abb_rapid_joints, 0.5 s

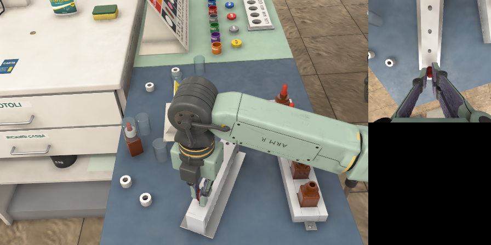R joints -73 108 79 85 73 102 98, 707 251 111, 0 0 -100, -92 40 0, 10. Torso joints 618. Base. Camera 697 639 715, 5 -70 -71, -100 1 -8
MoveAbsJ [-72.5,107.6,78.9,85.1,73.0,102.1,97.5], vmax, fine, tool0;
g_MoveTo 9.6;
Set_torso [618.1];
Set_base [0.0,0.0,0.0];

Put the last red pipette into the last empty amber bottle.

MoveAbsJ [-73.4,112.8,74.0,81.5,68.8,108.0,98.8], vmax, fine, tool0;
g_MoveTo 7.0;
